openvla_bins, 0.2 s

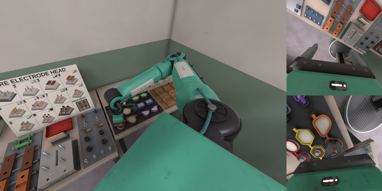R -130 158 614, 0 70 72, 19 70 -69, 14. L -485 199 212, 0 70 71, 65 -54 53, 110. Base. Head -49 45. Camera 583, 0 -70 -71

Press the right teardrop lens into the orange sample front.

128 127 128 128 128 128 1 128 128 128 128 128 128 255 128 128 128 128 128
